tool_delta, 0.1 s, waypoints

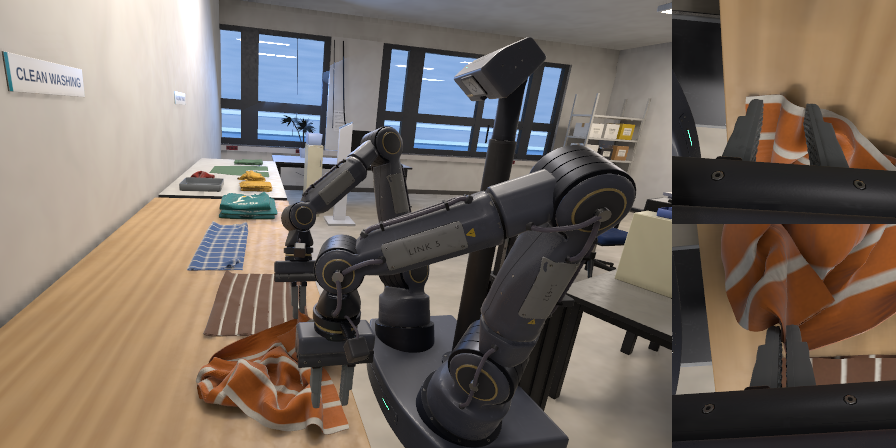R -56 443 775, 8 93 -37, -98 0 -21, 4. L 20 419 487, 0 100 0, -98 0 -20, 34. Base. Camera 1318, 2 28 96, 100 -7 0

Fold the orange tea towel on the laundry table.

R501499500501500501498 L470475525501501499501 B500501500
